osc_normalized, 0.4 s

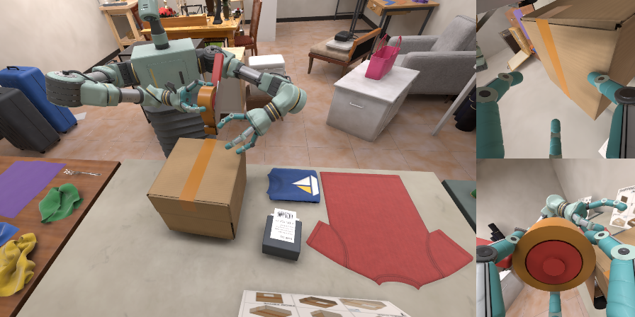R 388 135 1155, 51 86 0, 47 -29 -84, 100, tips 0 -60 147, 51 26 146, -50 27 146. L 568 170 1100, 3 -89 -45, -1 45 -89, 110, tips 0 62 147, 55 -32 146, -54 -31 147. Base. Camera 1108 90 1561, -69 13 -71, 25 96 -7

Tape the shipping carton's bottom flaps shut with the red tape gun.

[0.020, -0.011, 0.089, -0.022, 0.008, 0.014, -0.19, 0.000, 0.000, 0.000, 0.000, 0.000, 0.000, 0.000, 0.000, 0.000, -0.001, 0.006, 0.010, 0.000, 0.000, 0.000, -0.70, 0.000, 0.000, 0.000, 0.000, 0.000, 0.000, 0.000, 0.000, 0.000, 0.000, 0.000, 0.000]
